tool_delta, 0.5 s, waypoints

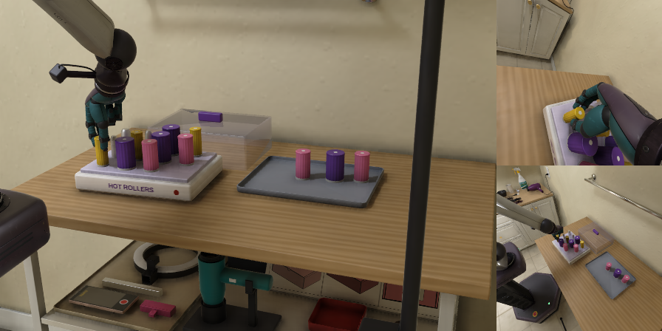R -313 389 1243, -1 100 1, -46 -1 89, 18, tips 14 29 124, 24 62 125, 6 61 125, -10 42 56, -22 42 51. Base. Camera 488, -1 34 94, 100 2 0

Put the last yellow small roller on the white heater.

R500500500500500500518t501493500i500509500m500512500r500498506l501498505 B500500500
